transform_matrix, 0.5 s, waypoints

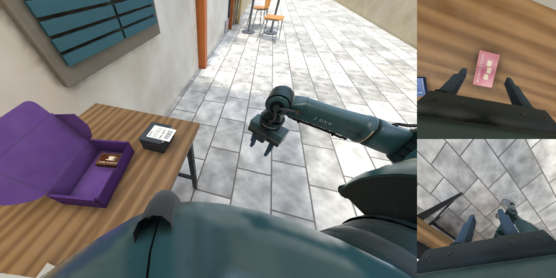R 395 -290 917, 1 0 -100, -86 -51 0, 50. L 123 769 855, 11 21 -97, 90 -45 0, 85. Base. Head -14 49. Camera 105 -19 1364, 64 -16 -75, -25 -97 0
right matrix: 0.512 -0.859 0.005 0.395 -0.859 -0.512 0.000 -0.290 0.003 -0.004 -1.000 0.917; gripper: 0.050
left matrix: 0.432 0.895 0.110 0.123 0.870 -0.445 0.212 0.769 0.239 0.005 -0.971 0.855; gripper: 0.085
base: 0.000 0.000 0.000
head: -0.251 0.851

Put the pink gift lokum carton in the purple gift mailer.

right matrix: 0.512 -0.859 0.006 0.395 -0.859 -0.512 0.000 -0.290 0.003 -0.005 -1.000 0.917
left matrix: 0.433 0.894 0.110 0.124 0.868 -0.447 0.214 0.772 0.241 0.003 -0.971 0.828; gripper: 0.084
